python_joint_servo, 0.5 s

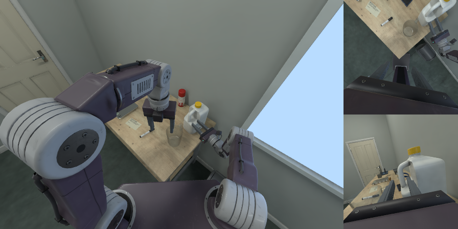R joints 27 98 76 119 87 5, 579 -197 175, 83 55 0, 55 -83 0, 39. L joints -30 8 99 0 73 -161, 342 24 471, 0 0 -100, -18 -98 0, 72. Torso joints 930. Camera 19 -5 938, 65 -2 -76, -4 -100 0
right.servo_j([0.471, 1.717, 1.318, 2.081, 1.518, 0.091])
right.gripper.move(0.039)
left.servo_j([-0.522, 0.143, 1.727, 0.001, 1.270, -2.805])
left.gripper.move(0.072)
torso.move(0.930)

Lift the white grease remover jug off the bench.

right.servo_j([0.334, 1.759, 1.115, 2.206, 1.407, 0.213])
left.servo_j([-0.523, 0.140, 1.729, 0.002, 1.270, -2.804])
